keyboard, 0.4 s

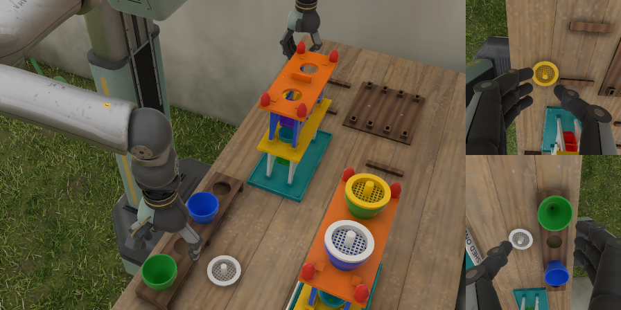R -132 777 500, 0 100 0, -90 0 44, 88, tips 0 -54 145, 23 52 147, 0 52 147, -23 52 147. L 193 797 1182, -1 100 1, 90 1 -44, 29, tips 0 24 145, 23 -22 147, 0 -22 147, -23 -22 146. Base. Camera 943, -1 72 69, 100 1 0

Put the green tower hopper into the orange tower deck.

R> a32 f37 s8 L> x1
